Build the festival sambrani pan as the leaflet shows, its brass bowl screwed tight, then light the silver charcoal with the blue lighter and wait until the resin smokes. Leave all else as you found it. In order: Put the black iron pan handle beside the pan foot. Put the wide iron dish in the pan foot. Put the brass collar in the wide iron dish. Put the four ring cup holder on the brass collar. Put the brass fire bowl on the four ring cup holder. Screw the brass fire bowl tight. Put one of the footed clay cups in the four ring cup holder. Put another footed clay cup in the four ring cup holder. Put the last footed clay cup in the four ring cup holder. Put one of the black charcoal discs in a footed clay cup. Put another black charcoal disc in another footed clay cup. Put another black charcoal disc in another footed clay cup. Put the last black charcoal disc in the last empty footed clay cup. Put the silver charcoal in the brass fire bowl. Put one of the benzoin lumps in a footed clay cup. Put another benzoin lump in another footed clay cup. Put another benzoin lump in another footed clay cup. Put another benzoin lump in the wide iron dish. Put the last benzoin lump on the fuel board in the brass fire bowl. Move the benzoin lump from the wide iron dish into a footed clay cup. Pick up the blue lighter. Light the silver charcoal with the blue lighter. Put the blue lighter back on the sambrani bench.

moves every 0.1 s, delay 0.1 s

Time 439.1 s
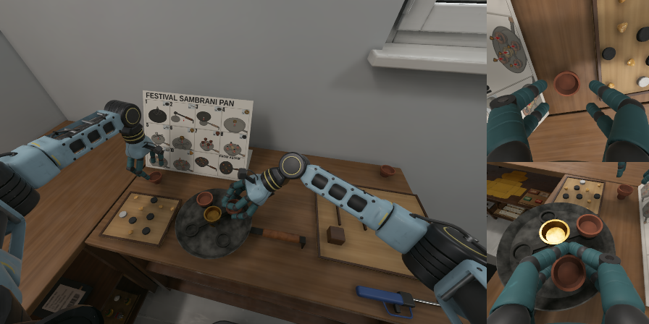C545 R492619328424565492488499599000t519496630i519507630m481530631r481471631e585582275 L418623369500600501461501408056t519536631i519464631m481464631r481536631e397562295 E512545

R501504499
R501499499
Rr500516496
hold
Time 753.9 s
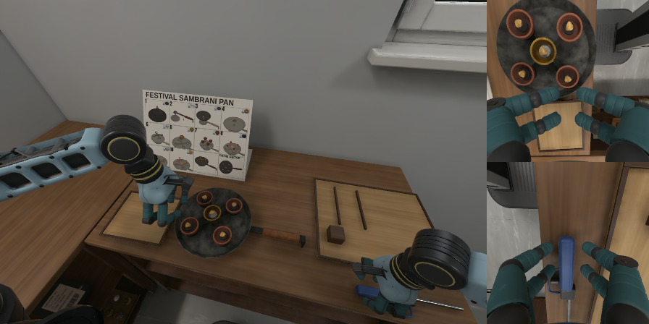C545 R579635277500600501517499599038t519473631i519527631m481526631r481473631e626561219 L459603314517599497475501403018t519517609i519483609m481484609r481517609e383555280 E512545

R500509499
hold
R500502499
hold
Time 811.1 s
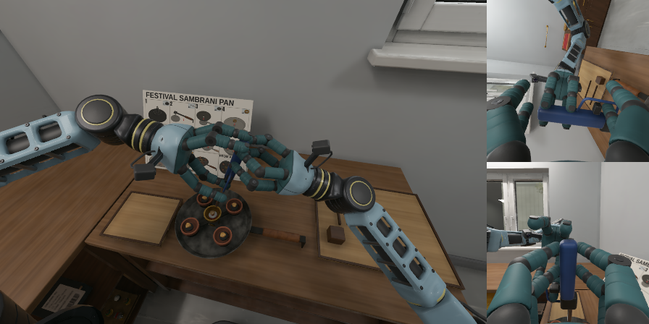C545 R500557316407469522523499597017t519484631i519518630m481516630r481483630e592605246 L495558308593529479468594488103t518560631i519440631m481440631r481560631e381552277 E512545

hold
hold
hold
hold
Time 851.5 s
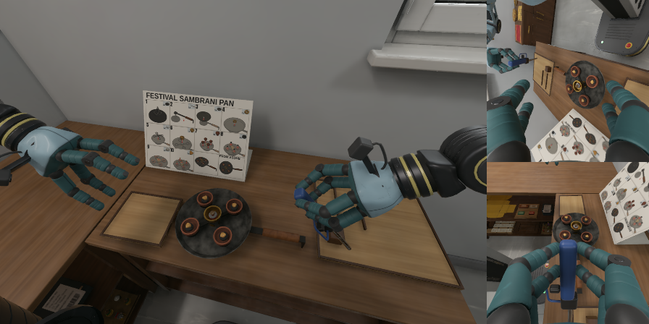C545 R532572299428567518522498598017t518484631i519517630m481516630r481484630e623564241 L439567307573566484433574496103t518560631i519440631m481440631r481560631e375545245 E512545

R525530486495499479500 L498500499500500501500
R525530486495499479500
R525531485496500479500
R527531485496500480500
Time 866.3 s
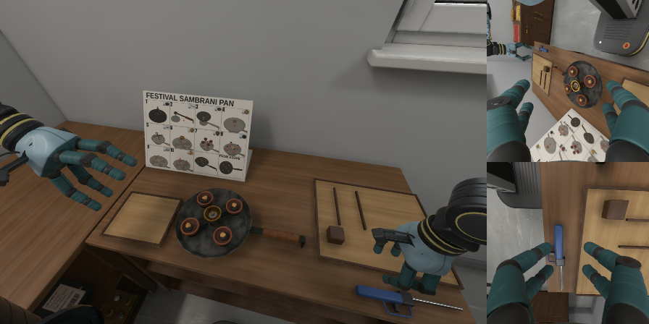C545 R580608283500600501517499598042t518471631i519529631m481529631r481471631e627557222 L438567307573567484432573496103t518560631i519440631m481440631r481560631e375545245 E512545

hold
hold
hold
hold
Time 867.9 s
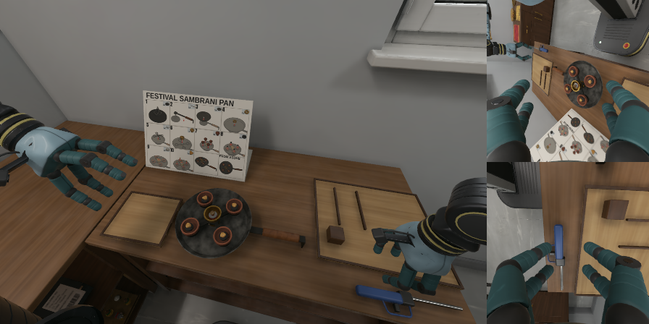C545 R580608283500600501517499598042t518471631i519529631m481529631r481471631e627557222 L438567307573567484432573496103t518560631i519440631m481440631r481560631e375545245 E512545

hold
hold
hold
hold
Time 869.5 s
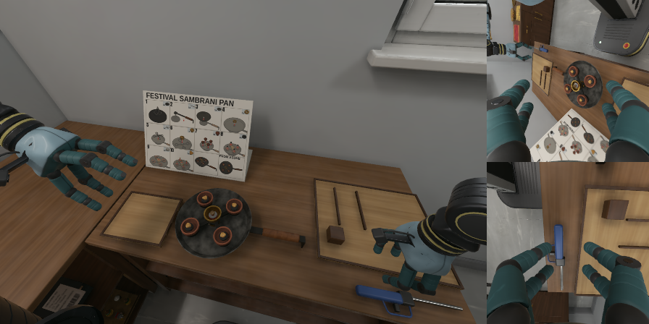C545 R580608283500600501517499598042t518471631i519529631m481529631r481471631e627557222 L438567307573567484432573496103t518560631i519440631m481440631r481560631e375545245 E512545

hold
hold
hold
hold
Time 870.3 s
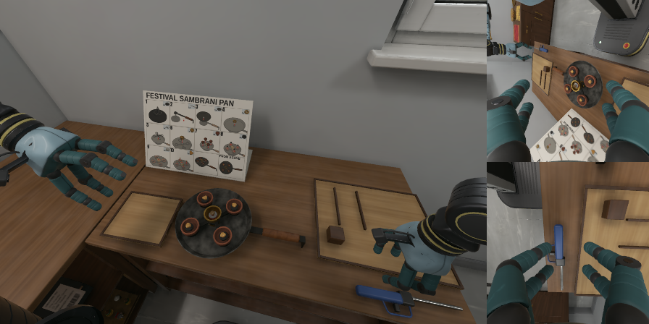C545 R580608283500600501517499598042t518471631i519529631m481529631r481471631e627557222 L438567307573567484432573496103t518560631i519440631m481440631r481560631e375545245 E512545

hold
hold
hold
hold
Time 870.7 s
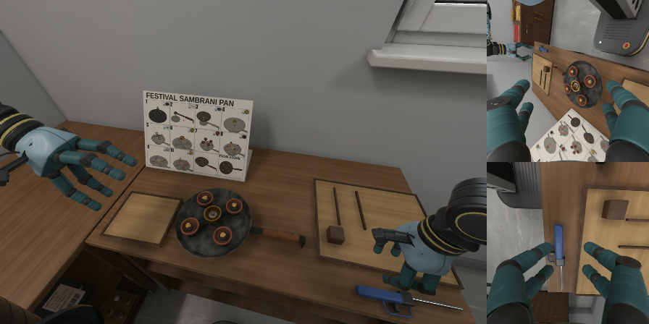C545 R580608283500600501517499598042t518471631i519529631m481529631r481471631e627557222 L438567307573567484432573496103t518560631i519440631m481440631r481560631e375545245 E512545

hold
hold
hold
hold
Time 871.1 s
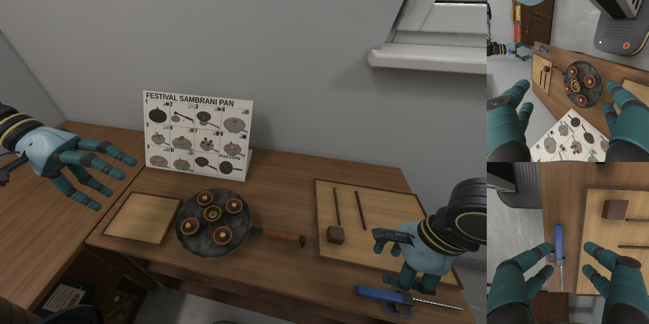C545 R580608283500600501517499598042t518471631i519529631m481529631r481471631e627557222 L438567307573567484432573496103t518560631i519440631m481440631r481560631e375545245 E512545

hold
hold
hold
hold
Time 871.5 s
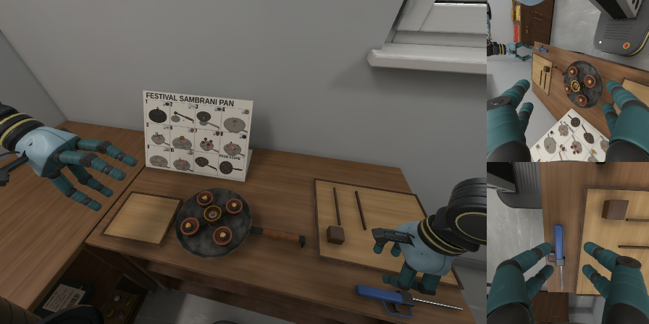C545 R580608283500600501517499598042t518471631i519529631m481529631r481471631e627557222 L438567307573567484432573496103t518560631i519440631m481440631r481560631e375545245 E512545

hold
hold
hold
hold
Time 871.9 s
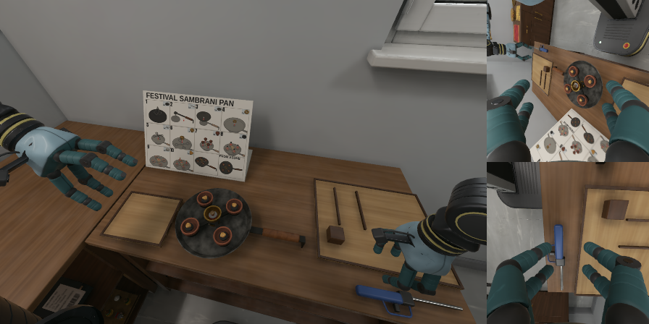C545 R580608283500600501517499598042t518471631i519529631m481529631r481471631e627557222 L438567307573567484432573496103t518560631i519440631m481440631r481560631e375545245 E512545

hold
hold
hold
hold
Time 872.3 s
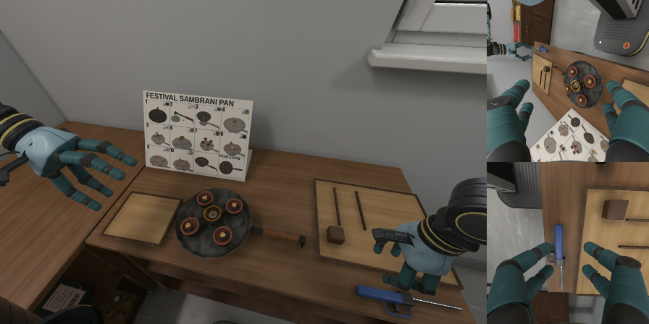C545 R580608283500600501517499598042t518471631i519529631m481529631r481471631e627557222 L438567307573567484432573496103t518560631i519440631m481440631r481560631e375545245 E512545

hold
hold
hold
hold
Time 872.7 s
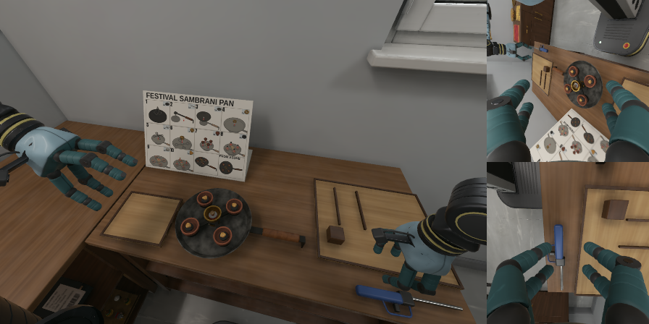C545 R580608283500600501517499598042t518471631i519529631m481529631r481471631e627557222 L438567307573567484432573496103t518560631i519440631m481440631r481560631e375545245 E512545

hold
hold
hold
hold
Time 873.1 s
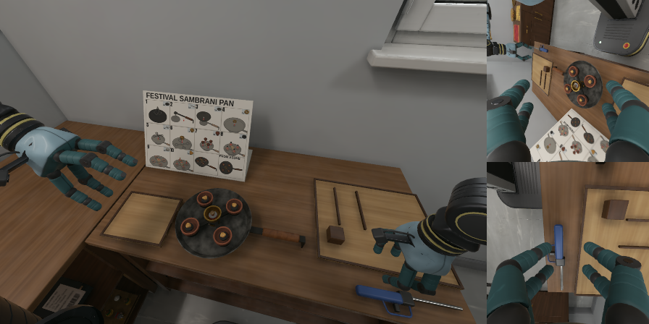C545 R580608283500600501517499598042t518471631i519529631m481529631r481471631e627557222 L438567307573567484432573496103t518560631i519440631m481440631r481560631e375545245 E512545

hold
hold
hold
hold
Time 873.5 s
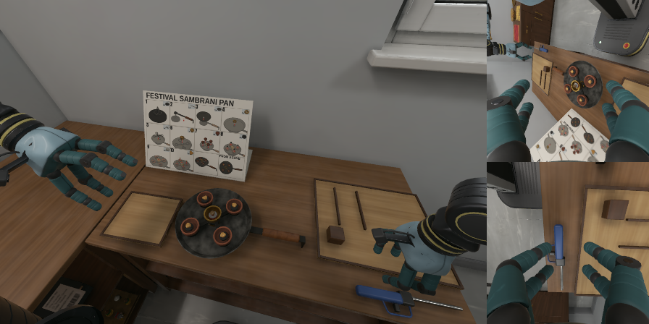C545 R580608283500600501517499598042t518471631i519529631m481529631r481471631e627557222 L438567307573567484432573496103t518560631i519440631m481440631r481560631e375545245 E512545

hold
hold
hold
hold
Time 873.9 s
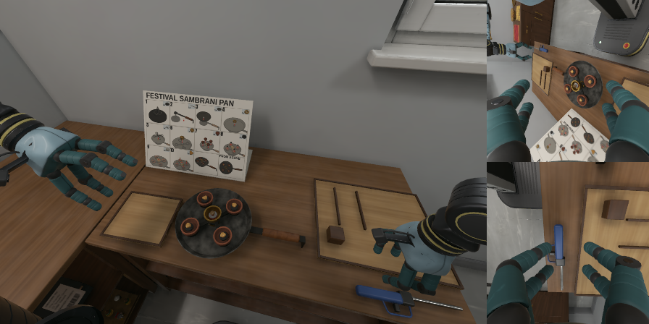C545 R580608283500600501517499598042t518471631i519529631m481529631r481471631e627557222 L438567307573567484432573496103t518560631i519440631m481440631r481560631e375545245 E512545

hold
hold
hold
hold
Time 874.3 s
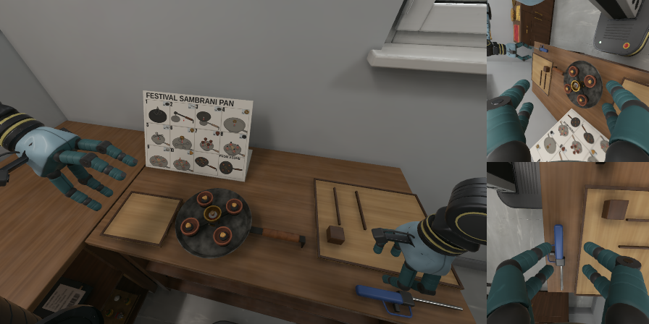C545 R580608283500600501517499598042t518471631i519529631m481529631r481471631e627557222 L438567307573567484432573496103t518560631i519440631m481440631r481560631e375545245 E512545

hold
hold
hold
hold
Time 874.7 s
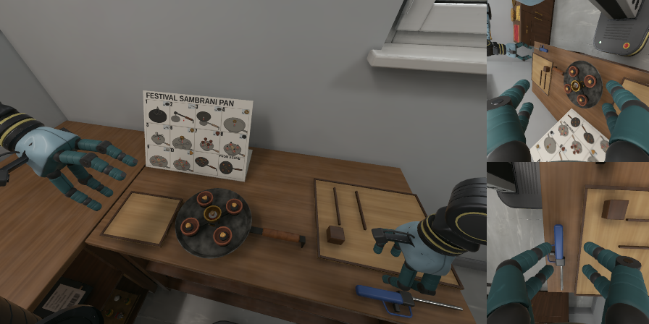C545 R580608283500600501517499598042t518471631i519529631m481529631r481471631e627557222 L438567307573567484432573496103t518560631i519440631m481440631r481560631e375545245 E512545

hold
hold
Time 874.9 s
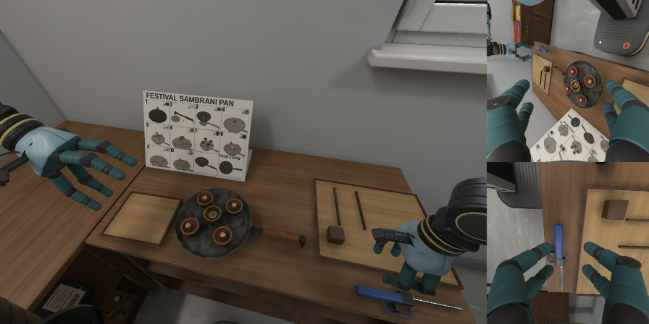C545 R580608283500600501517499598042t518471631i519529631m481529631r481471631e627557222 L438567307573567484432573496103t518560631i519440631m481440631r481560631e375545245 E512545

hold
hold
hold
hold
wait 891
done
